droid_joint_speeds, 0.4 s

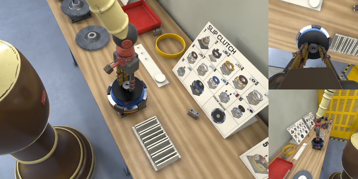R joints -4 23 42 91 0 23 -33, 543 38 156, -1 0 -100, 60 -80 0, 40. Torso joints 409. Base. Camera 520 -505 962, 5 53 -84, 99 -10 0

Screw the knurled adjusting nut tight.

[0.00, 0.00, 0.01, 0.00, 0.00, -0.02, 0.73, 0.76, 0.000, 0.000, 0.000, 0.000]
